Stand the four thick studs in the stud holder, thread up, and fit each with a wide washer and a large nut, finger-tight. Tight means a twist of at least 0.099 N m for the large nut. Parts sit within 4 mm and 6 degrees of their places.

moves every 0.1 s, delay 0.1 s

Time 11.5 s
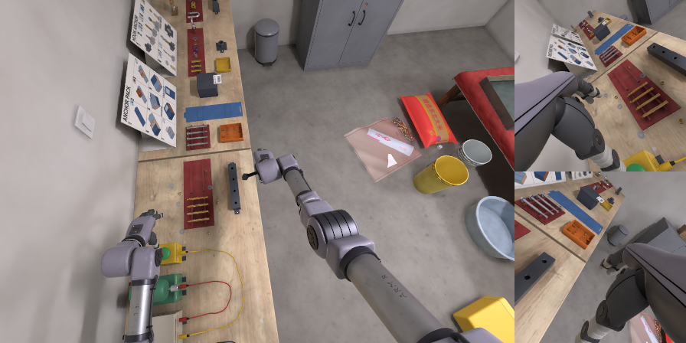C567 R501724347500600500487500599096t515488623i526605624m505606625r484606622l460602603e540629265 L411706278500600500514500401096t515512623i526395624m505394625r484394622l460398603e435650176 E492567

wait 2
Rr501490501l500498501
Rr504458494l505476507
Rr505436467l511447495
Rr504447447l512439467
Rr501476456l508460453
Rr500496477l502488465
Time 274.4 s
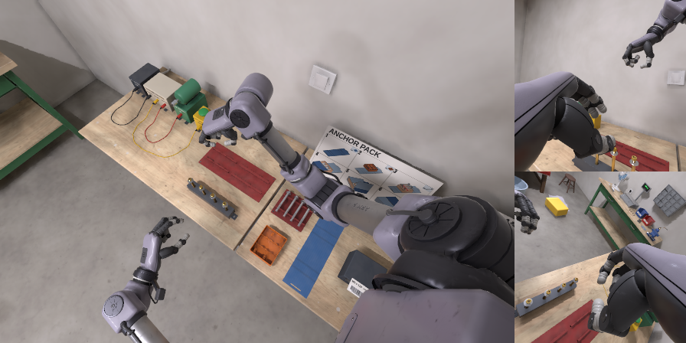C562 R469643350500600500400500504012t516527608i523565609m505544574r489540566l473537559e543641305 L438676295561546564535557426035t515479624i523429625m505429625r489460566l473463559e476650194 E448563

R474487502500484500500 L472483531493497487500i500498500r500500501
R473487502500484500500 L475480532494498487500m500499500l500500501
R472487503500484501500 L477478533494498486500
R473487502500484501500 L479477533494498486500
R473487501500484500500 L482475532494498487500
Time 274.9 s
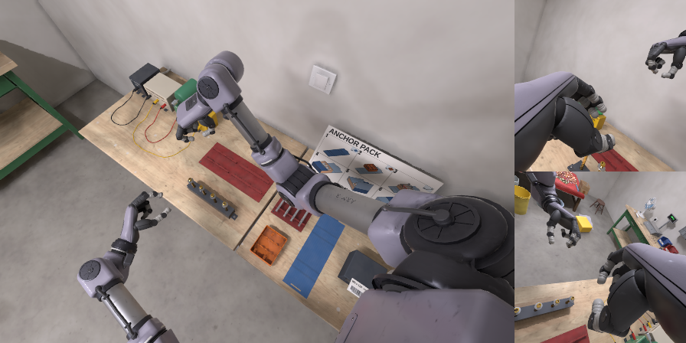C562 R454636351500600500404500473012t516527608i523565609m505544574r489540566l473537559e524631310 L424665313570535562551535421036t515478625i523428625m505428625r489460567l473463560e461641209 E448563

R473487501500484500500 L485472531495498488500
R472488501500484500500 L488470531495498487500
R471489501500484500500 L490468531495498487500
R472489501500484500500 L492467530495499488500
R473488501501483500500 L495467531495499488500
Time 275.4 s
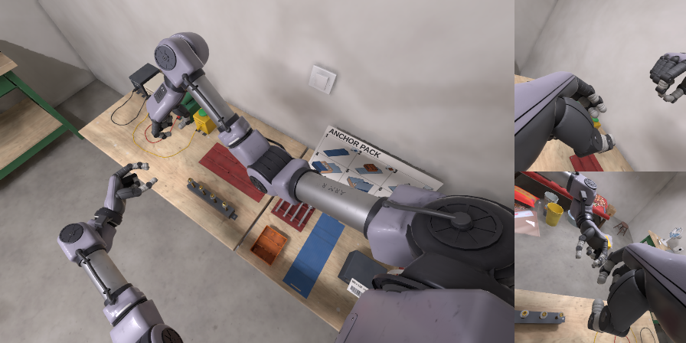C562 R438630351500600499417500445012t516527608i523565609m505544574r489540566l473537559e506616313 L417649330576523561559514421036t515478625i523428625m505428625r489460567l473463560e452629223 E448563

R477490501501486501500 L497472527495499490500
R483493500500490501500 L498479519496500493500
R490497500500494500500 L499488511498500496500
L499495504
R500500500
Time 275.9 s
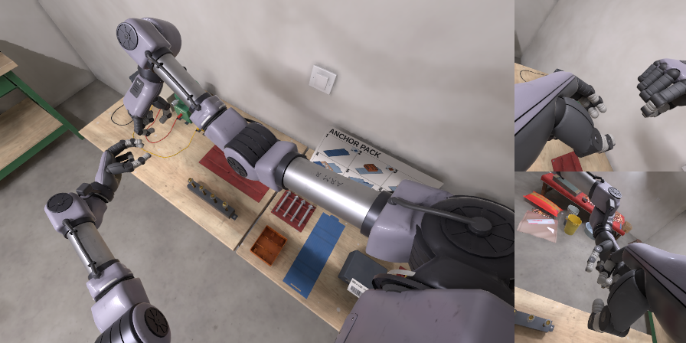C562 R429626352500600500429500429012t516527608i523565609m505544574r489540566l473537559e496598315 L416637340579516560560500420036t515478625i523428625m505428625r489460567l473463560e447617232 E448563

hold
hold
E508498
E532490
E565480
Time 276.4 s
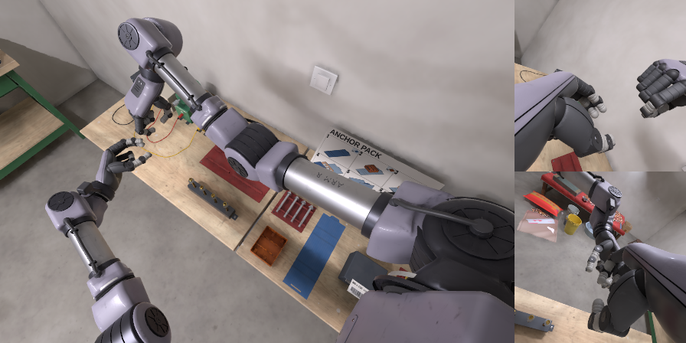C562 R430626352500600500429500430012t516527608i523565609m505544574r489540566l473537559e496598315 L416637341579516559560500420036t515478625i523428625m505428625r489460567l473463560e447617233 E449563

E594470
E609466
E604467
E579475
hold
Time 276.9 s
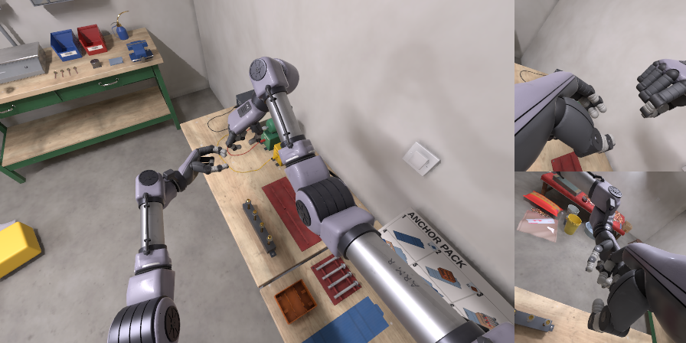C555 R490631367500600500405500470012t516527608i523565609m505544574r489540566l473537559e532604303 L473642363597516517518500402036t515478625i523428625m505428625r489460567l473463560e451622253 E478554

hold
hold
hold
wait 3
L500501500
R500503500 L500503500e501504499
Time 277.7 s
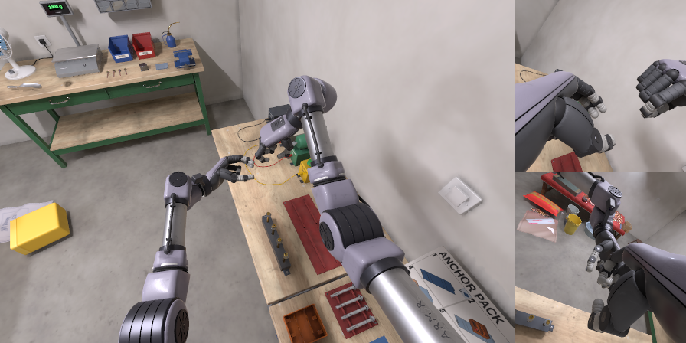C552 R511631363500600500401500484012t516527608i523565609m505544574r489540566l473537559e543603294 L493642362599516503503500400036t515478625i523428625m505428625r489460567l473463560e456622256 E484552

R500507500e500508500 L500507500e501508499
R500511499e500512500 L500511499e501512499
R500514500e500515500 L500514500e500515500
R500519500e500519500 L500518500e500519500
R500522500e500521500 L500522500e500521500
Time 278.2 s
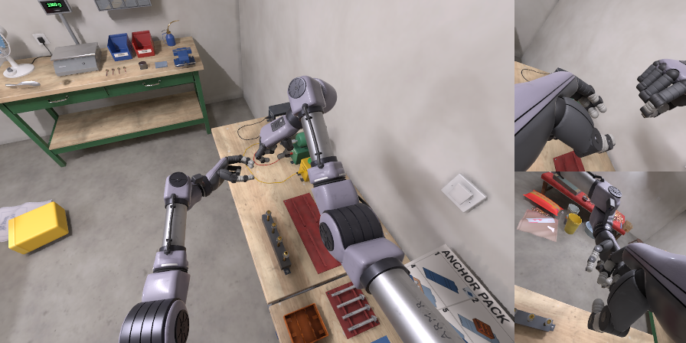C551 R512631365500600500401500484012t516527608i523565609m505544574r489540566l473537559e544603297 L494642364599516503503500400036t515478625i523428625m505428625r489460567l473463560e457622258 E484552

R500525500e500523499 L500525500e499521501
R500528500e500524499 L500528500e498519502
R500525500e500523499 L500525500e499519501
R500520500e500521500 L500520500e500520500
R500518500e500520500 L500519501e501521500
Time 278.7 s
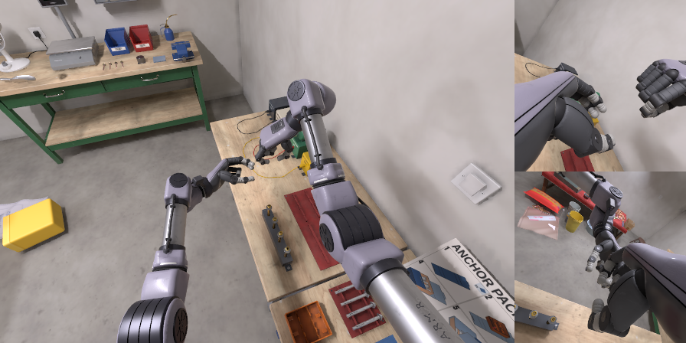C552 R515631365500600500401500483012t516527608i523565609m505544574r489540566l473537559e548602296 L498642363599516504504500400036t515478625i523428625m505428625r489460567l473463560e460619258 E484552

R500520500e500522500 L500521500e501522499
R500521500e500521500 L500521500e500521500
R500522500e500521500 L500522500e500521500
R500523500e500522500 L500522500e500522500
R500520500e500521500 L500521500e500521499
